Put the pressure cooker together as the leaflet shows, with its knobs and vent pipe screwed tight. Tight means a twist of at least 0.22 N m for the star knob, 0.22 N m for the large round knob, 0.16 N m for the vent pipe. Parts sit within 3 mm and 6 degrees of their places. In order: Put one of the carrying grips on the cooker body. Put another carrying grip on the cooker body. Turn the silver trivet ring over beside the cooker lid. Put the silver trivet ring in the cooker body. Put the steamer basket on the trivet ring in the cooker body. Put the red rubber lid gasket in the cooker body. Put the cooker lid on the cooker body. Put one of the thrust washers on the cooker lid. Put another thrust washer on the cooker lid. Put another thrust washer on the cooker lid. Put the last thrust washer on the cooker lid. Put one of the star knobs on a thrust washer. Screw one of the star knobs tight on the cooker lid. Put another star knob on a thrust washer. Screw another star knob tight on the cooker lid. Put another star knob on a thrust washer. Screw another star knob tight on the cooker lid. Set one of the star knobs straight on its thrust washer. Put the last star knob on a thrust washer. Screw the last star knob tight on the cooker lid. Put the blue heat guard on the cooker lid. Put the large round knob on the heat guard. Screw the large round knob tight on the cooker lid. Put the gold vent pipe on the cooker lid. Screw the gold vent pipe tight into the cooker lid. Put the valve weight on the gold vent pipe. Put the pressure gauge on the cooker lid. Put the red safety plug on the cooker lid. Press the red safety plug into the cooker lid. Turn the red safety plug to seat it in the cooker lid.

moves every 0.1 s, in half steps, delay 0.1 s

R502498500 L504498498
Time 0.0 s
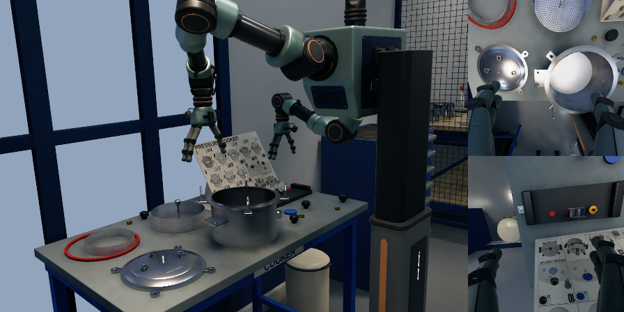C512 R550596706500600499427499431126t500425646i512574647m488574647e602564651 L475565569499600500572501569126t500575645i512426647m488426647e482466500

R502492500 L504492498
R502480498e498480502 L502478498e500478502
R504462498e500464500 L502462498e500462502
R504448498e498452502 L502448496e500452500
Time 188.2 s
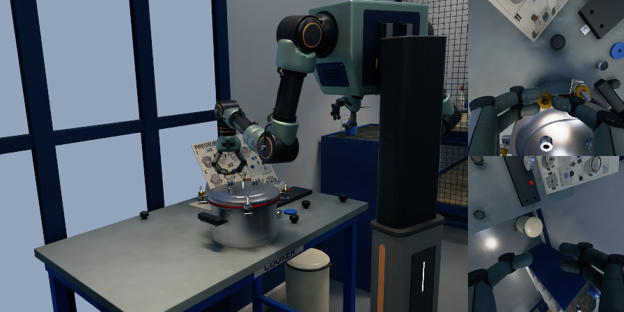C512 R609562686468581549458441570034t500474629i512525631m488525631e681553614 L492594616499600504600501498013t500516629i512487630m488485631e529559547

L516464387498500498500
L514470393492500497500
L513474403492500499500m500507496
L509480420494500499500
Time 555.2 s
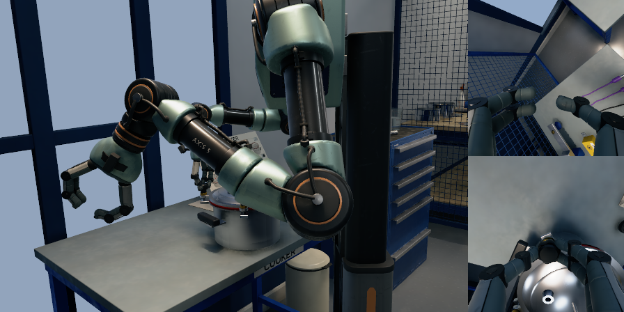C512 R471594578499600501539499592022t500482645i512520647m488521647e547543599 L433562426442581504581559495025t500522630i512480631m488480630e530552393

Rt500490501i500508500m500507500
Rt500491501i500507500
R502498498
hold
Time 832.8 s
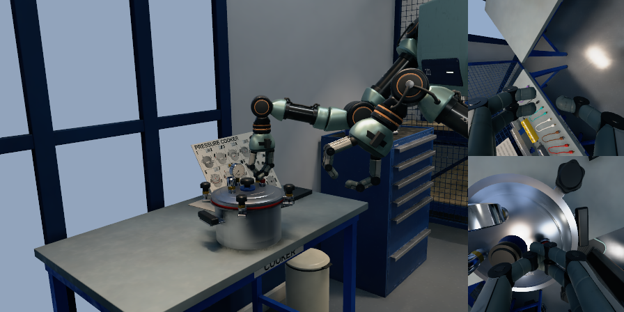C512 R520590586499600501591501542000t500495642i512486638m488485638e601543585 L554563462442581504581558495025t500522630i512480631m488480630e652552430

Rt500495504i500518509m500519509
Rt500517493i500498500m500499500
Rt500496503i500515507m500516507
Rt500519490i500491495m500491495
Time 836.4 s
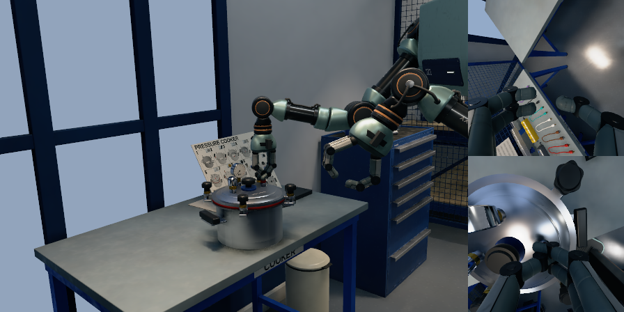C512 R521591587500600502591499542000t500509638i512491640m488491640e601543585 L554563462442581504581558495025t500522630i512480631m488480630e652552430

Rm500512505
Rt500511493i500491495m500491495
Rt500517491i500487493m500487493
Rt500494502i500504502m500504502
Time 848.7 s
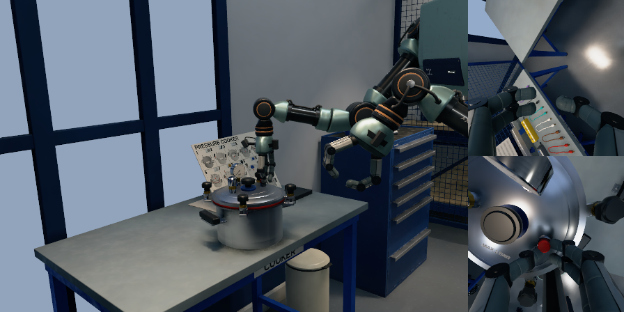C512 R523593586499600502540499592008t500487646i512513647m488511646e602543585 L555563462442581504581559495025t500522630i512480631m488480630e652552430

hold
Ri500499499
hold
hold
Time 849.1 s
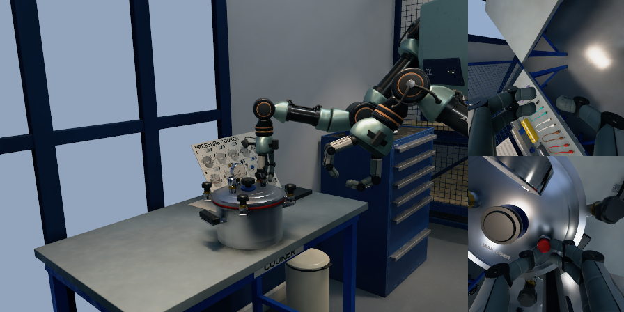C512 R523593586499600502540499592009t500486646i512513647m488512647e602543585 L555563462442581504581559495025t500522630i512480631m488480630e652552430

hold
hold
hold
hold
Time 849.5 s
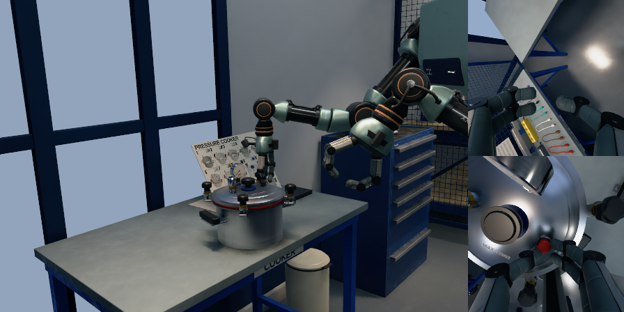C512 R523593586499600502540499592009t500486646i512513647m488512647e602543585 L555563462442581504581559495025t500522630i512480631m488480630e652552430

hold
hold
hold
hold
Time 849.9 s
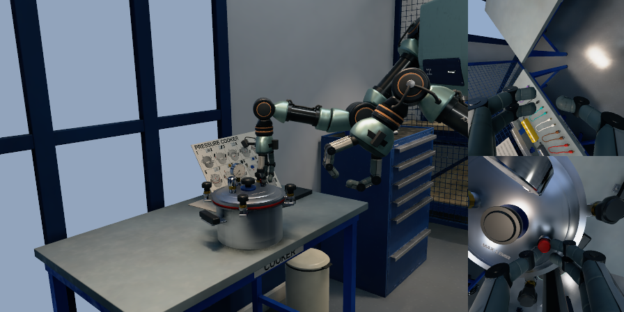C512 R523593586499600502539499592009t500486646i512513647m488512647e602543585 L555563462442581504581559495025t500522630i512480631m488480630e652552430

hold
hold
hold
hold
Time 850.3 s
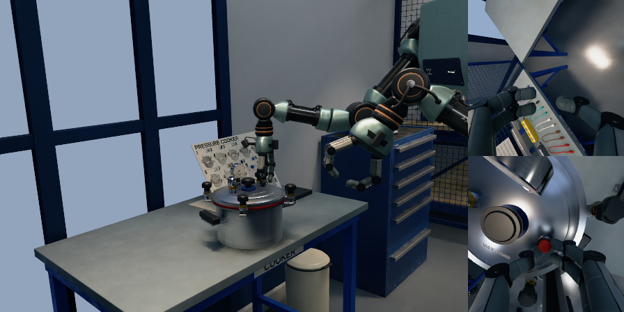C512 R523593586499600502540499592009t500486646i512513647m488512647e602543585 L555563462442581504581559495025t500522630i512480631m488480630e652552430

hold
hold
hold
hold
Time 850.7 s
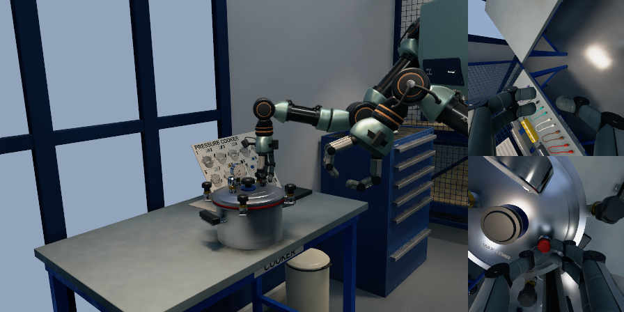C512 R523593586499600502539499592009t500486646i512513647m488512647e602543585 L555563462442581504581559495025t500522630i512480631m488480630e652552430

hold
hold
hold
hold
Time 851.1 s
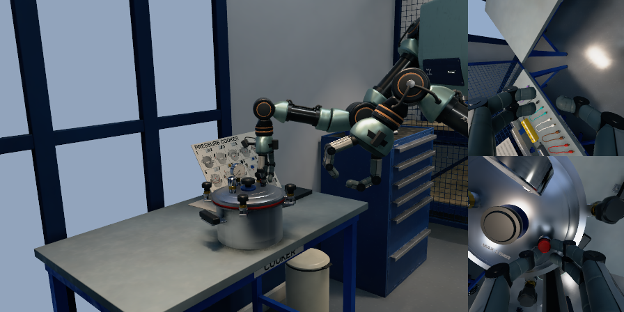C512 R523593586499600502539499592009t500486646i512513647m488512647e602543585 L555563462442581504581559495025t500522630i512480631m488480630e652552430

hold
hold
hold
hold
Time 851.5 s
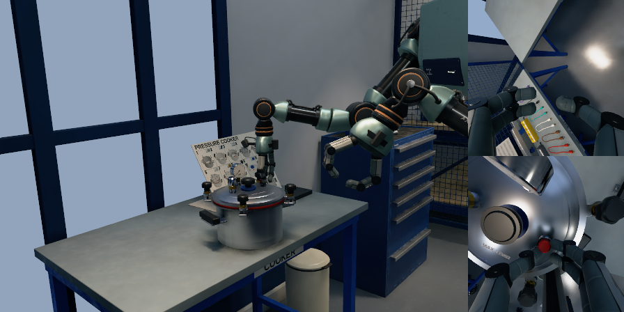C512 R523593586499600502540499592009t500486646i512513647m488512647e602543585 L555563462442581504581559495025t500522630i512480631m488480630e652552430

hold
hold
hold
hold
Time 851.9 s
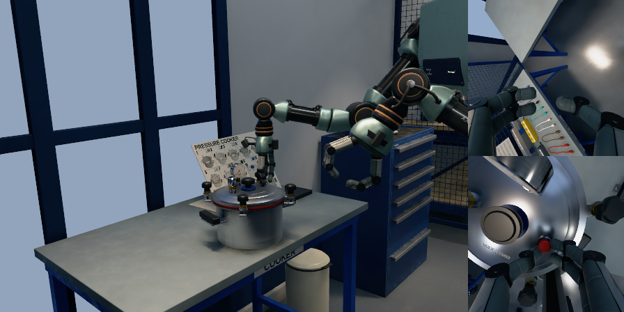C512 R523593586499600502540499592009t500486646i512513647m488512647e602543585 L555563462442581504581559495025t500522630i512480631m488480630e652552430

hold
hold
hold
hold
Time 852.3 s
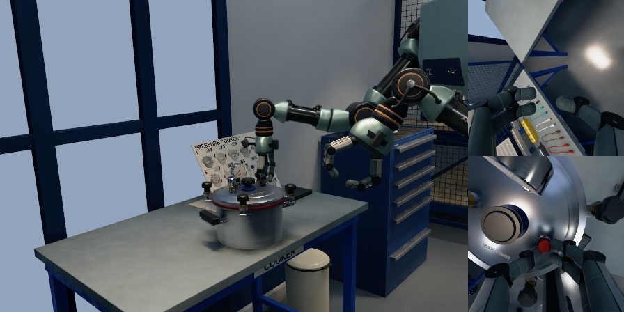C512 R523593586499600502540499592009t500486646i512513647m488512647e602543585 L555563462442581504581559495025t500522630i512480631m488480630e652552430

hold
R502496502
R502494502
R502494502
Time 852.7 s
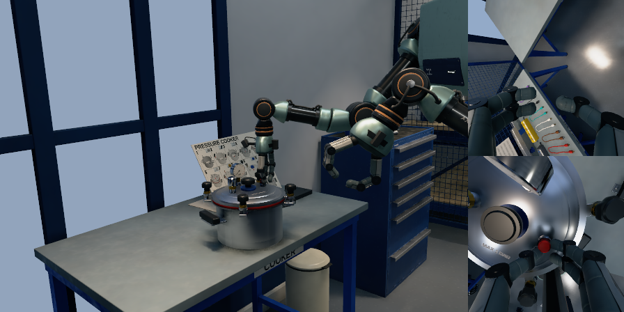C512 R523592586499600502540499592009t500486646i512513647m488512647e602543585 L555563462442581504581559495025t500522630i512480631m488480630e652552430

hold
R502496502
hold
hold
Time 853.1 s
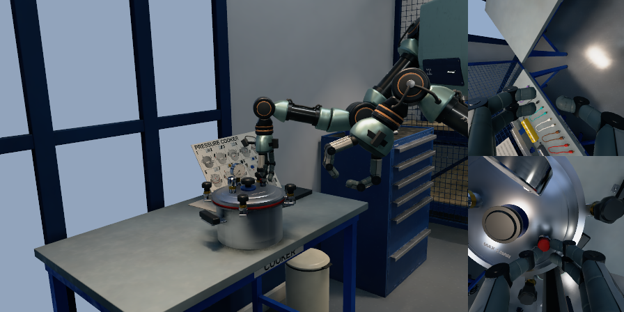C512 R523592586499600502540499592009t500486646i512513646m488512647e602543585 L555563462442581504581559495025t500522630i512480631m488480630e652552430

hold
hold
hold
hold
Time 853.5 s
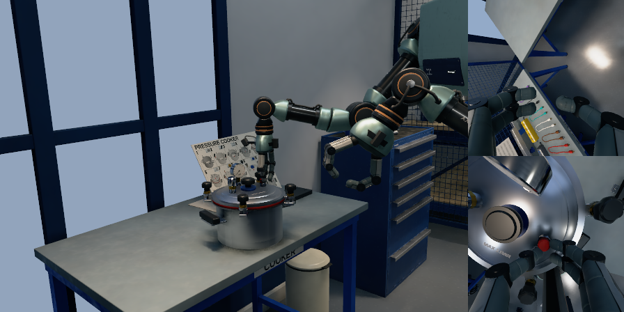C512 R523592586499600502540499592009t500487646i512513646m488512647e602543585 L555563462442581504581559495025t500522630i512480631m488480630e652552430

hold
hold
hold
hold
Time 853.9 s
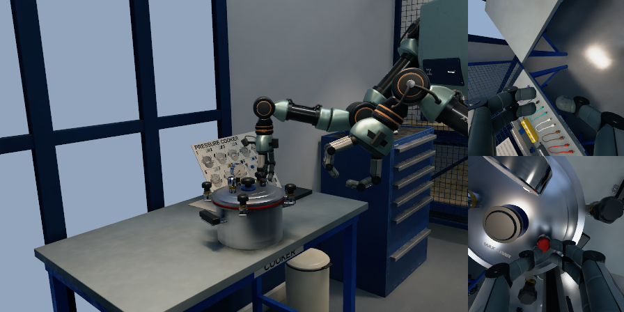C512 R523592586499600502540499592009t500487646i512513646m488512647e602543585 L555563462442581504581559495025t500522630i512480631m488480630e652552430

hold
hold
hold
hold
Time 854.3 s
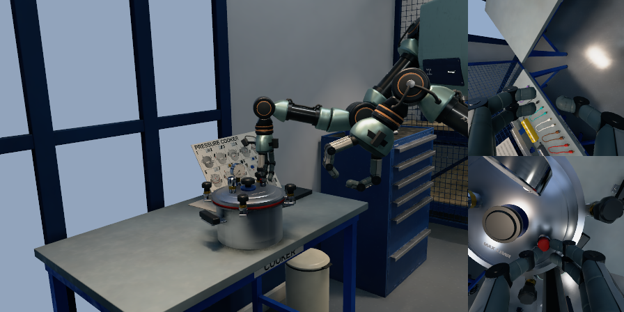C512 R523592586499600502540499592009t500487646i512513646m488512647e602543585 L555563462442581504581559495025t500522630i512480631m488480630e652552430

hold
hold
hold
hold
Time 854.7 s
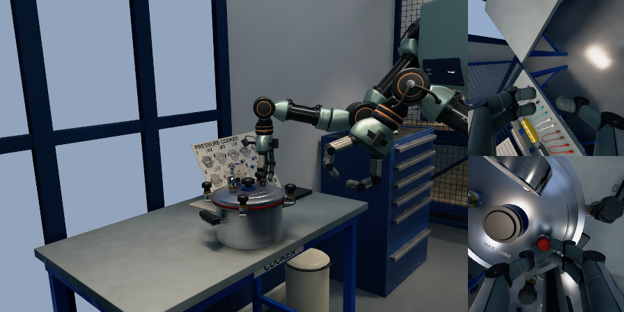C512 R523592586499600502540499592009t500486646i512513646m488512647e602543585 L555563462442581504581559495025t500522630i512480631m488480630e652552430

hold
hold
hold
hold
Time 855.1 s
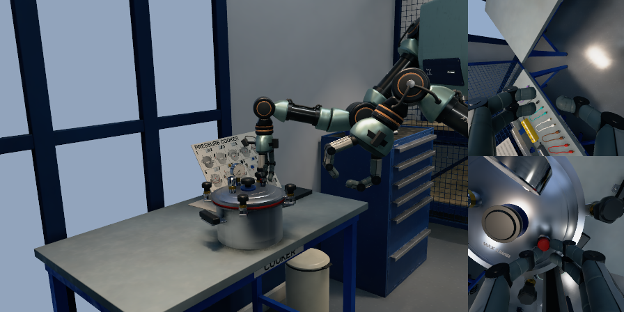C512 R523592586499600502540499592009t500486646i512513646m488512647e602543585 L555563462442581504581559495025t500522630i512480631m488480630e652552430

hold
hold
hold
hold
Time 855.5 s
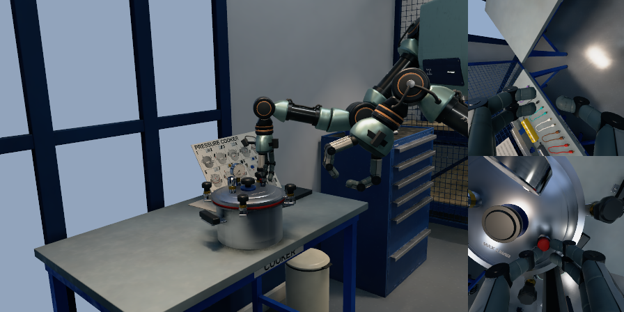C512 R523592586499600502540499592009t500486646i512513646m488512647e602543585 L555563462442581504581559495025t500522630i512480631m488480630e652552430

hold
hold
hold
Ri500499500
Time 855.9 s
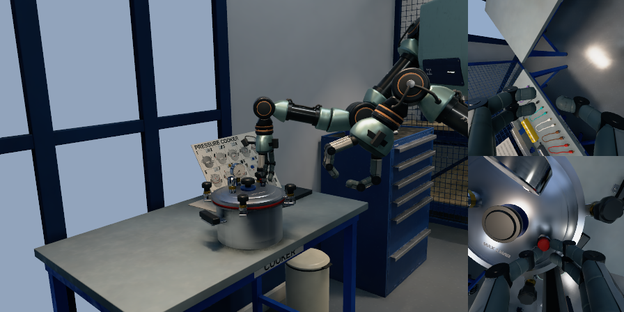C512 R523592586499600502540499592009t500486646i512513646m488512647e602543585 L555563462442581504581559495025t500522630i512480631m488480630e652552430

Rt500499500i500501500m500501500
Rt500495500i500504500m500505500
Rt500492500i500507500m500508500
Rt500493500i500507500m500508500
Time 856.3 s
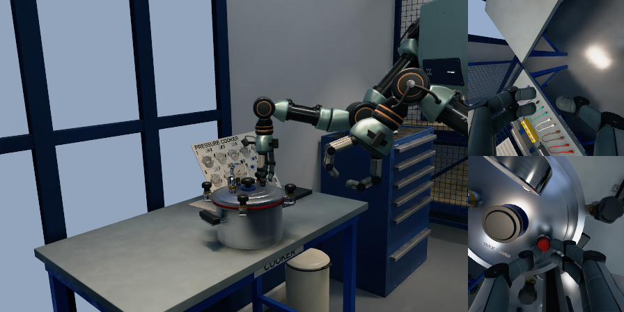C512 R523592586499600502540499592012t500485646i512514647m488514647e602543585 L555563462442581504581559495025t500522630i512480631m488480630e652552430

hold
hold
hold
hold
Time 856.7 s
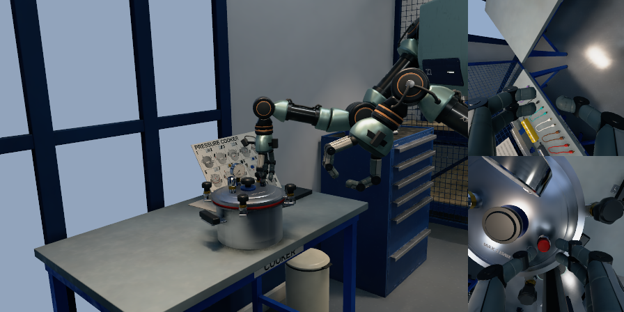C512 R523592586499600502540499592026t500478646i512521647m488521647e602543585 L555563462442581504581559495025t500522630i512480631m488480630e652552430

hold
R502496500
R502488500
R502476500
R502470500
R502468500
